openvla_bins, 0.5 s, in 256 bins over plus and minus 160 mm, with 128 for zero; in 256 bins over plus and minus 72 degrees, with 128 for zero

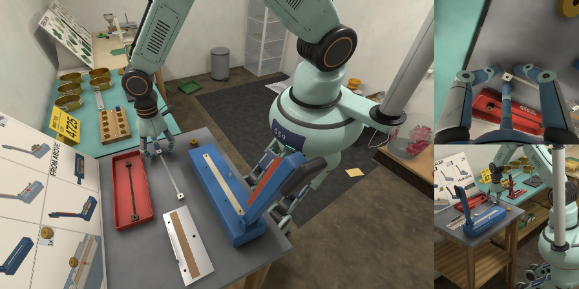R -195 20 702, 2 74 67, 46 59 -66, 32, tips 0 -24 147, 21 12 147, -21 12 146. Base. Camera 498, -2 -74 -67

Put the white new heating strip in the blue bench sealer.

130 130 127 128 128 128 43 128 132 128 124 126 128 131 127 128 128 128 128
